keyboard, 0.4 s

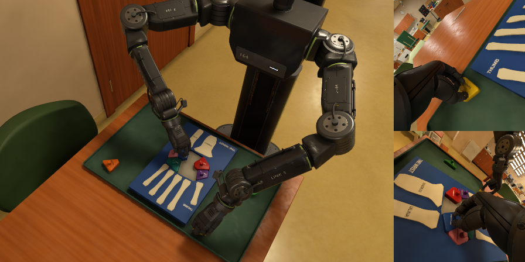R 7 906 633, 3 100 -3, 58 -4 -81, 4, tips 12 31 105, 19 48 105, 5 48 106, -8 36 47, -19 35 43. L 77 915 362, 0 100 0, 79 0 61, 18, tips 12 -24 105, 20 -54 105, 5 -55 106, -9 -33 56, -18 -33 50. Base. Camera 948, 5 78 63, 100 -6 0

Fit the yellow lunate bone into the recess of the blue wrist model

R> d1 f2 x4 thumb 0 2 -1 index 0 -2 -1 middle 0 -2 -1
